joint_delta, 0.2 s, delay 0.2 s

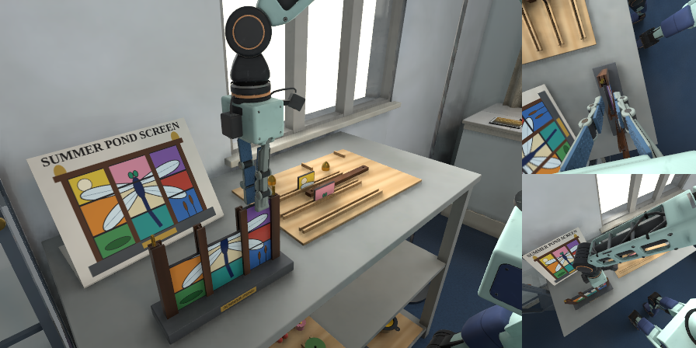R joints 2 33 38 104 -24 52 -34, 456 221 192, -1 0 -100, -99 16 1, 22. Torso joints 380. Base. Camera 83 585 504, 62 -63 -46, -72 -69 -3

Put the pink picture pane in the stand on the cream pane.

R592443517504544541401500 B500500500
